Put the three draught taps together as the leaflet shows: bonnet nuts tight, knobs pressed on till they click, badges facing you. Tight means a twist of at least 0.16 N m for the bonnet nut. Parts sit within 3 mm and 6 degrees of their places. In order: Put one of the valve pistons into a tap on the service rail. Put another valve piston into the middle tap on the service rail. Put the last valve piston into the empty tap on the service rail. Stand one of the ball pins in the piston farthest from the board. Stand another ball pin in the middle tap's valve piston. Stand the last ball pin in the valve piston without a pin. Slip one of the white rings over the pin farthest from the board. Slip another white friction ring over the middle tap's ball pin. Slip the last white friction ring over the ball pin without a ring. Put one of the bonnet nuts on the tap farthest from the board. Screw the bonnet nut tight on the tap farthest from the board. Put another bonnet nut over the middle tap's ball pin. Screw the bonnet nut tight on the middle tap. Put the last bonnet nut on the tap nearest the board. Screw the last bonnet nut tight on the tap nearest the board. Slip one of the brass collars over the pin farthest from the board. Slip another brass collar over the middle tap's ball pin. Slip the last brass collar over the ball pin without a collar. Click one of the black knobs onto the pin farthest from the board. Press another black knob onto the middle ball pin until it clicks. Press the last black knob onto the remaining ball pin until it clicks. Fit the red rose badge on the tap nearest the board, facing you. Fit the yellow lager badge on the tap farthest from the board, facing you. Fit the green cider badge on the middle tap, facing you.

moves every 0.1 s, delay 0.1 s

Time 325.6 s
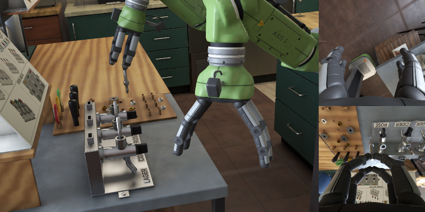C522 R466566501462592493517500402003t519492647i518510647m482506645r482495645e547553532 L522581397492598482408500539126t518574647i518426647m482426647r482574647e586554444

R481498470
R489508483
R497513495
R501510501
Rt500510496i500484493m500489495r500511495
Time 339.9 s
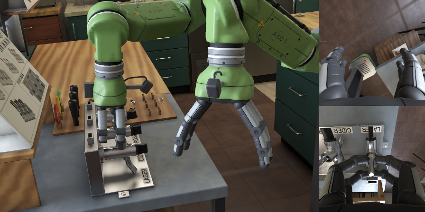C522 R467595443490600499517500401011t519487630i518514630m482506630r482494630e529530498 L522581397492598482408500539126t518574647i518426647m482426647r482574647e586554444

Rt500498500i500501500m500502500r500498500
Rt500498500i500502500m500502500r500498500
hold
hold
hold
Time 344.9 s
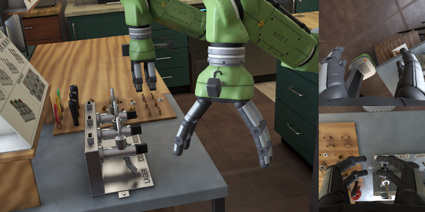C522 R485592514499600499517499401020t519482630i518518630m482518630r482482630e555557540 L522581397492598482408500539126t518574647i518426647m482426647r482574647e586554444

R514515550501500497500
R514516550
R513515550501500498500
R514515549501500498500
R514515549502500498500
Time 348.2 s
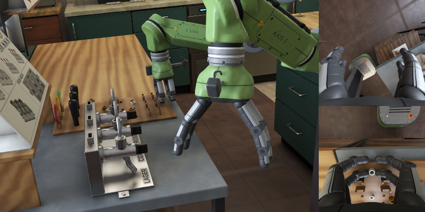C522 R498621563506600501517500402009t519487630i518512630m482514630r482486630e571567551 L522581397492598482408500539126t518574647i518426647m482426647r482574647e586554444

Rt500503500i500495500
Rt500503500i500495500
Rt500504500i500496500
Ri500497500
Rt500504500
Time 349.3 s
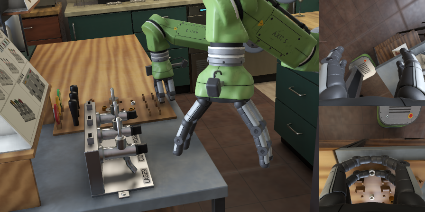C522 R498621563506600501517500402000t519493630i518504630m482513629r482487629e571567551 L522581397492598482408500539126t518574647i518426647m482426647r482574647e586554444

hold
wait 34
R501489500
R500478497
R497471487501500500500
R494468476
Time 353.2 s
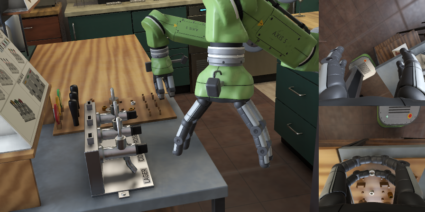C522 R498617562505600501517500401000t519493630i518504630m482513629r482487629e570566551 L522581397492598482408500539126t518574647i518426647m482426647r482574647e586554444

R491471465
R488476458
R487479456
R488479455
R488479455499500500500
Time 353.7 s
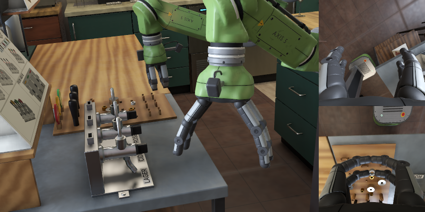C522 R492601540506600502517501401000t519493630i518504630m482513629r482487629e561559546 L522581397492598482408500539126t518574647i518426647m482426647r482574647e586554444

R488479456
R488478456
R488478456
R488478456
R488478455
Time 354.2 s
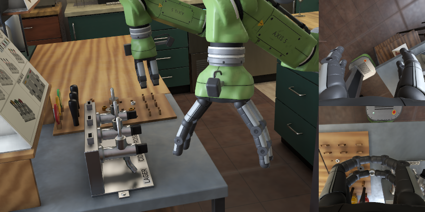C522 R485590515506600502517501401000t519493630i518504630m482513629r482487629e550550537 L522581397492598482408500539126t518574647i518426647m482426647r482574647e586554444

R488478456
R488479456
R488479456
R488478457
R488478457
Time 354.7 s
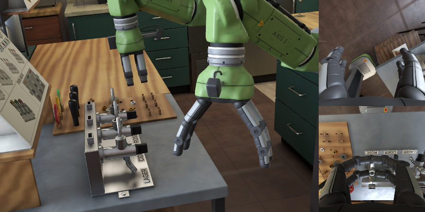C522 R479578490506600502517501402000t519493630i518504630m482513629r482487629e538538523 L522581397492598482408500539126t518574647i518426647m482426647r482574647e586554444

R488480457
R489490462
R492501470
R496509484
R499512496
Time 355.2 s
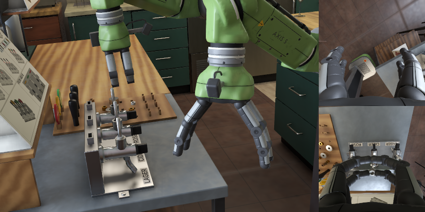C522 R473573469506600502517501402000t519493630i518504630m482513629r482487629e530533511 L522581397492598482408500539126t518574647i518426647m482426647r482574647e586554444

R500509502
hold
hold
hold
hold
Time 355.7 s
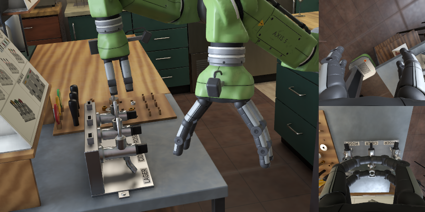C522 R473576469506600501517500401000t519493630i518504630m482513629r482487629e530535511 L522581397492598482408500539126t518574647i518426647m482426647r482574647e586554444

hold
R501499502
R502499503
hold
hold
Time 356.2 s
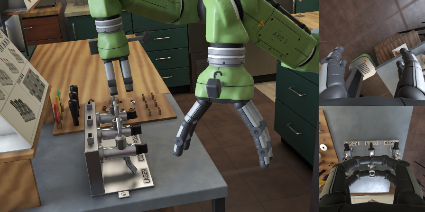C522 R473577469506600501517500402000t519493630i518504630m482513629r482487629e530535512 L522581397492598482408500539126t518574647i518426647m482426647r482574647e586554444

hold
R500506502
R500513502
R500514502e500505502
R501511502e501504502
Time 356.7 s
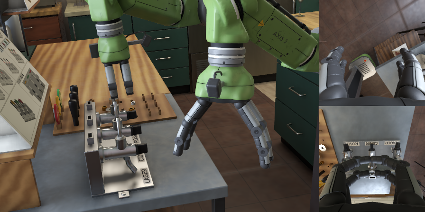C522 R473580469506600501517500402000t519493630i518504630m482513629r482487629e530537512 L522581397492598482408500539126t518574647i518426647m482426647r482574647e586554444

R502512502e502505502
R502515501
R501519501
R500522501
R501519501
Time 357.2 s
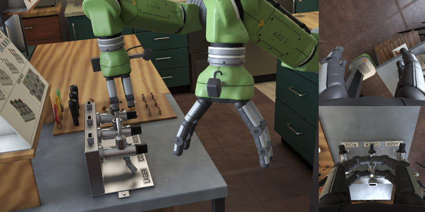C522 R473589469506600502517501402000t519493630i518504630m482513629r482487629e531541513 L522581397492598482408500539126t518574647i518426647m482426647r482574647e586554444

R501512501
R501506501t500502498i500496497m500494498r500506498
Rt500497500i500504499m500498500r500502500
Rt500494501i500509501m500501501r500499501
Rt500494501i500509501m500501501r500499501
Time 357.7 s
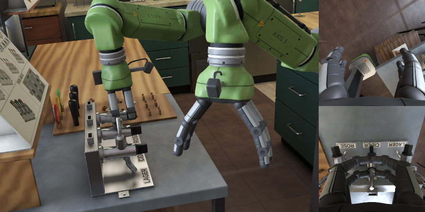C522 R473595469506600501517500401000t519491629i518506629m482514630r482487630e531543513 L522581397492598482408500539126t518574647i518426647m482426647r482574647e586554444

hold
hold
R500499501
R499499501
R501499501m500499500
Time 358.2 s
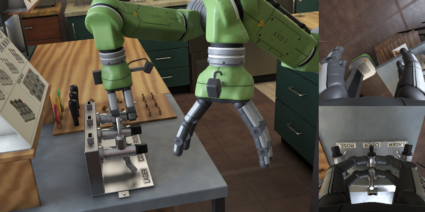C522 R472595469506600501517500401012t519486630i518514630m482515631r482485631e531542513 L522581397492598482408500539126t518574647i518426647m482426647r482574647e586554444

R503499500r500501500
R503499501
R503499503
R501499504m500499500
R499499503
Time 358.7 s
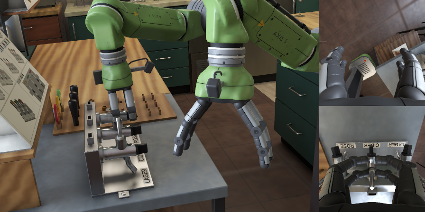C522 R473594469505600501517500401013t519486630i518514630m482514631r482486631e532543513 L522581397492598482408500539126t518574647i518426647m482426647r482574647e586554444

R499500501
R500500500
Rr500501499
R502499501t500497500i500503500m500502499r500498499
Rt500496500i500504500m500504499r500496499
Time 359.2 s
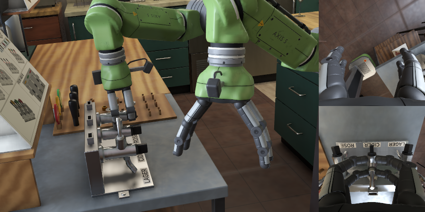C522 R472595469506600501517500401013t519485630i518514630m482514631r482486631e531543513 L522581397492598482408500539126t518574647i518426647m482426647r482574647e586554444

hold
Rm500502500r500498500
hold
hold
R501489501
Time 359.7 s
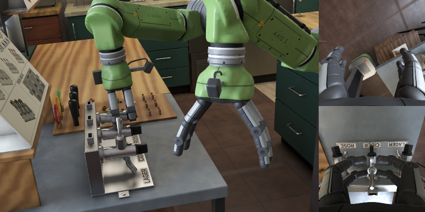C522 R472595469506600501517500401020t519482630i518518630m482518630r482482630e531543513 L522581397492598482408500539126t518574647i518426647m482426647r482574647e586554444

R501477501
R501464502
R502457504
R501461512500501500500
R500472523500503501500
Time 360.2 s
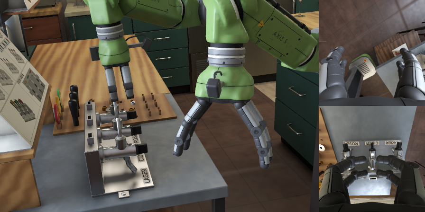C522 R472577471505600501517500401020t519482630i518518630m482518630r482482630e530536513 L522581397492598482408500539126t518574647i518426647m482426647r482574647e586554444

R499489537500506501500
R498504548501508501500
R498512553501508502500
R498513553501508502500
R499513553501508502500
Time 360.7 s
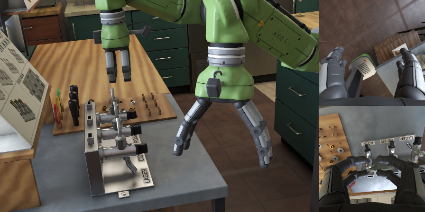C522 R470578495501600500503500400020t519482630i518518630m482518630r482482630e535541527 L522581397492598482408500539126t518574647i518426647m482426647r482574647e586554444

R499513553501508502500
R498513552501508502500
R498513552501508502500
R498513551501508503500
R498513551501508503500
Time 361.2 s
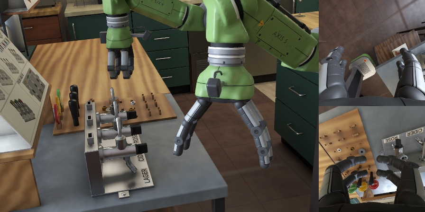C522 R468585524496600501488500401020t519482630i518518630m482518630r482482630e541550540 L522581397492598482408500539126t518574647i518426647m482426647r482574647e586554444

R498512551501508502500
R499513551501509502500
R499518549501509503500
R499523546501509503500
R499529538501507503500
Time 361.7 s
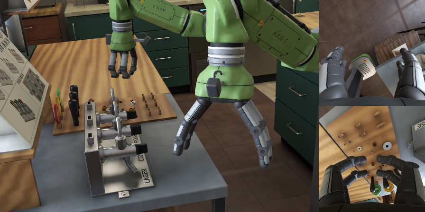C522 R466595551492600502472500404020t519482630i518518630m482518630r482482630e544557549 L522581397492598482408500539126t518574647i518426647m482426647r482574647e586554444

R499534528500504502500
R500537517
R500535509
R500526504501500501500
R501516500
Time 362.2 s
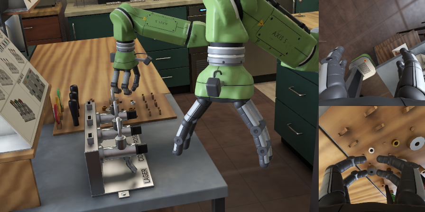C522 R465613561491600503468500405020t519482630i518518630m482518630r482482630e547563552 L522581397492598482408500539126t518574647i518426647m482426647r482574647e586554444

R501507499
hold
hold
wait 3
R501499499
hold
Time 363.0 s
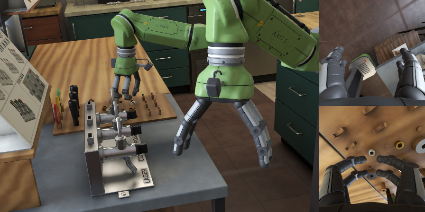C522 R465615560491600503468500405020t519482630i518518630m482518630r482482630e548563552 L522581397492598482408500539126t518574647i518426647m482426647r482574647e586554444

hold
hold
R502507500
R502514499
R502514499
R501511500
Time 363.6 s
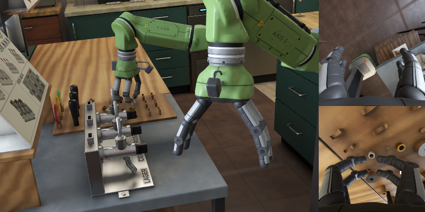C522 R466619560491600503468500405020t519482630i518518630m482518630r482482630e548564552 L522581397492598482408500539126t518574647i518426647m482426647r482574647e586554444

R501506500
hold
hold
Rt500504501i500498501m500498501r500502501
Rt500506501i500496501m500496501r500504501
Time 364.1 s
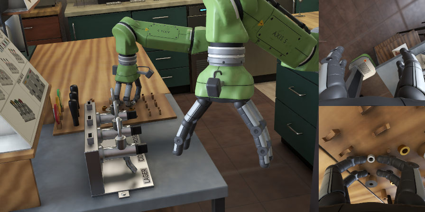C522 R466621560491600503468500405019t519483630i518517630m482517630r482482630e548564552 L522581397492598482408500539126t518574647i518426647m482426647r482574647e586554444

Rt500505500i500495500m500495500r500505500
Rt500504500i500495500m500495500r500505500
R501501501t500498500i500500499m500495500r500505500
Ri500501500m500495500r500505500
Rm500495500r500505500
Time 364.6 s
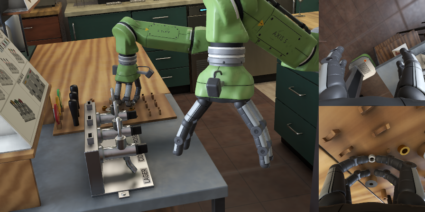C522 R466621560491600503468500405013t519486630i518515630m482510631r482490631e548564552 L522581397492598482408500539126t518574647i518426647m482426647r482574647e586554444

Rm500495500r500505500
Rt500501500i500499500m500499499r500501499
Rt500503499i500495498m500496497r500504497
Rt500506498i500491496m500493495r500507495
R501500500t500506497i500490495m500491494r500509494
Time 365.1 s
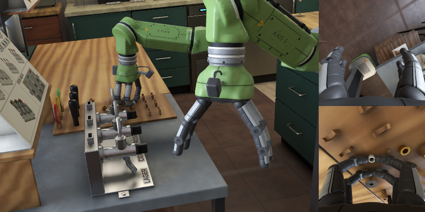C522 R466621560491600503468500405011t519487630i518513630m482506629r482494629e548564552 L522581397492598482408500539126t518574647i518426647m482426647r482574647e586554444

R501499500m500492495r500508495
R501491499t500507497i500490495m500491495r500509495
R501480498
R499470490500499500500
R498465480500496500500
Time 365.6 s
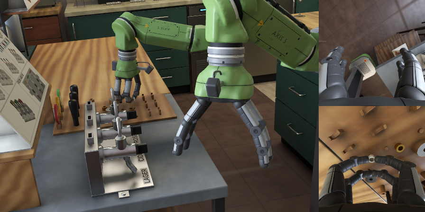C522 R465614558490599503469500405010t519488630i518513630m482506629r482494629e548563551 L522581397492598482408500539126t518574647i518426647m482426647r482574647e586554444

R497466470500493500500
R496470461500492500500
R496472458500491499500
R496473458500491499500
R496473458500491500500
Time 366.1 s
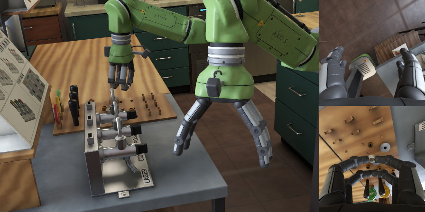C522 R463597538490599502483500401010t519488630i518513630m482506629r482494629e543558545 L522581397492598482408500539126t518574647i518426647m482426647r482574647e586554444

R496473458499491500500
R496472459499491500500
R496472459500491500500
R496472459500491500500
R496473459499491500500
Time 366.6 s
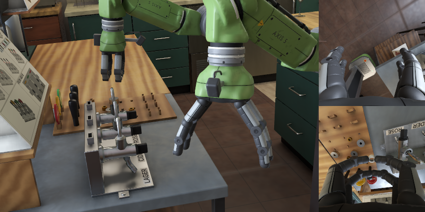C522 R461582514489599501501501400010t519488630i518513630m482506629r482494629e536550535 L522581397492598482408500539126t518574647i518426647m482426647r482574647e586554444

R496473459499491500500
R496473460500491500500
R497484464500492500500e489481482
R498496471499493500500e493489486
R499507483e497499493
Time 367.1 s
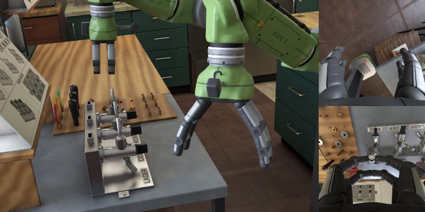C522 R459573493490600499516501401010t519488630i518513630m482506629r482494629e530540525 L522581397492598482408500539126t518574647i518426647m482426647r482574647e586554444

R500512495
R501508501
R501502502
hold
hold
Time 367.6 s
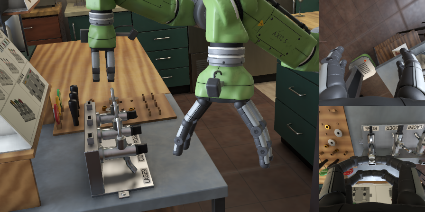C522 R459576492490599498517500401010t519488630i518513630m482506629r482494629e530541524 L522581397492598482408500539126t518574647i518426647m482426647r482574647e586554444

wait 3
R502499502
hold
hold
R501500501
hold
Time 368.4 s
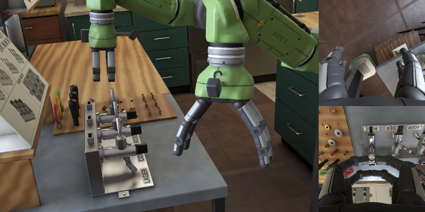C522 R459576492490599498517500401010t519488630i518513630m482506629r482494629e531541524 L522581397492598482408500539126t518574647i518426647m482426647r482574647e586554444

R501503501
R500509501
R500513502
R501512502
R501512501
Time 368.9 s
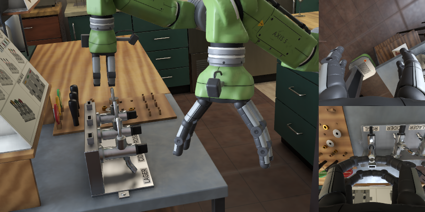C522 R459581492490599498517500401010t519488630i518513630m482506629r482494629e531544525 L522581397492598482408500539126t518574647i518426647m482426647r482574647e586554444

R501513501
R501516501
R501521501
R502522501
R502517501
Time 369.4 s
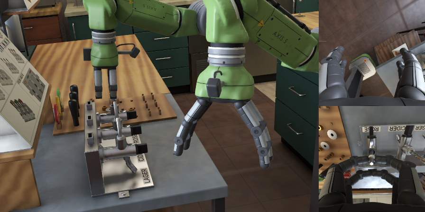C522 R459591492490600499517500401010t519488630i518513630m482506629r482494629e533548526 L522581397492598482408500539126t518574647i518426647m482426647r482574647e586554444

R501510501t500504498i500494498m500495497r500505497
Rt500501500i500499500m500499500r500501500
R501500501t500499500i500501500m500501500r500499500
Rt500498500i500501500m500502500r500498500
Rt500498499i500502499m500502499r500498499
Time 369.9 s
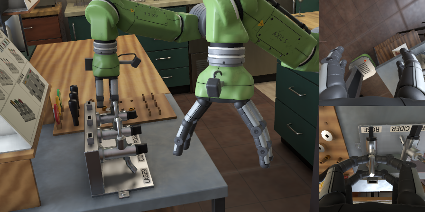C522 R459595492490599498517500401012t519487630i518515630m482507630r482493630e533549526 L522581397492598482408500539126t518574647i518426647m482426647r482574647e586554444

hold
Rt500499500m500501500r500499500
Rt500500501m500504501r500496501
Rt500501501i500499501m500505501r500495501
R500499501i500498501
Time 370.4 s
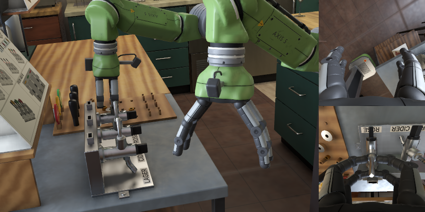C522 R459595492490599498517500401015t519485630i518516630m482510630r482490630e533549526 L522581397492598482408500539126t518574647i518426647m482426647r482574647e586554444

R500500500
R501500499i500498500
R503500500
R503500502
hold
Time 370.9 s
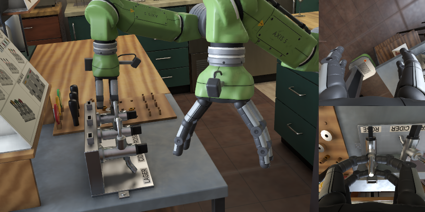C522 R459595492490599498517500401012t519486630i518514630m482513630r482487630e534549526 L522581397492598482408500539126t518574647i518426647m482426647r482574647e586554444

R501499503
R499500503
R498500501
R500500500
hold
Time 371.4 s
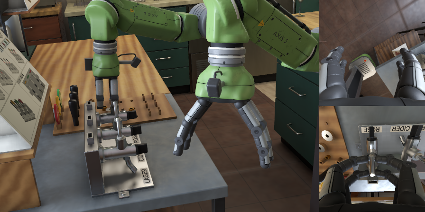C522 R459595492490599498517500401012t519486630i518514630m482513630r482487630e533549526 L522581397492598482408500539126t518574647i518426647m482426647r482574647e586554444

R502500501t500495500i500504500m500504500r500496500
Ri500505500
Rt499495501i500506501
Rm500502500
Rt500501500i500504501
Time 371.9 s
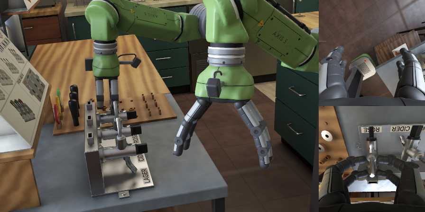C522 R459595492490599498517500401022t518481631i518519630m482517630r482483630e533549526 L522581397492598482408500539126t518574647i518426647m482426647r482574647e586554444

Ri500501500
Ri500499500
Ri500498500r500499500
hold
R501495501
R501488501
R501480500
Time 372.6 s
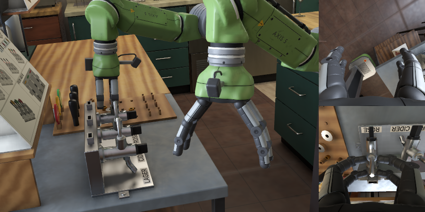C522 R459593492490599498517500401021t518482630i518519631m482518630r482482630e533549526 L522581397492598482408500539126t518574647i518426647m482426647r482574647e586554444

R501471500
R501469501
R501474501
R501482501
R501491501
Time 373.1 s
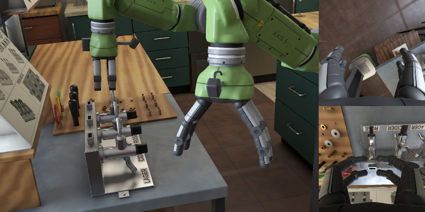C522 R459580492490599498517500401020t518482630i518518631m482518630r482482630e531543525 L522581397492598482408500539126t518574647i518426647m482426647r482574647e586554444

hold
hold
hold
Rt500494505i500505505m500505505r500495505
Rt500478515i500521515m500521515r500479515
Rt500462516i500541516m500541517r500459517
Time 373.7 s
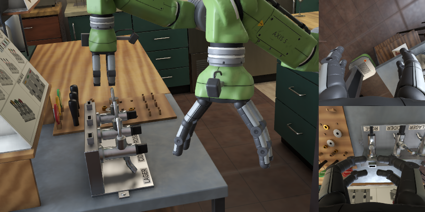C522 R459579492490599498517500401028t518478634i518522634m482521634r482479634e531543525 L522581397492598482408500539126t518574647i518426647m482426647r482574647e586554444

Rt500457510i500545510m500546510r500454510
Rt500471502i500530502m500530502r500470502
Rt500482498i500517498m500517498r500483498
hold
hold
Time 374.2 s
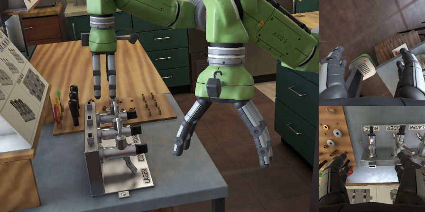C522 R459579492490599498517500401126t518428647i518572647m482572647r482428647e531543525 L522581397492598482408500539126t518574647i518426647m482426647r482574647e586554444

R502490502
R502481505500498500500t500506500i500497500m500498500r500503500
R503483512501488499500t500512500i500492500m500492500r500509500
R505491519502476499500t500512500i500489500m500489500r500511500
R505500526502468499500t500509499i500490499m500490499r500510499
